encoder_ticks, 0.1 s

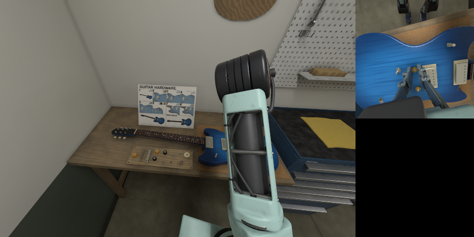R joints -26 41 -43 108 38 46 132, 498 -55 71, 0 0 -100, -19 98 0, 16. Torso joints 424. Base. Head 15 42. Camera 1 156 687, 72 19 -67, 26 -97 0
1747,2517,1558,3277,2485,2575,3544,16,424,0,0,2048,2219,2526

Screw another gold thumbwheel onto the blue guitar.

1751,2516,1561,3276,2487,2579,3541,30,424,0,0,2048,2218,2526
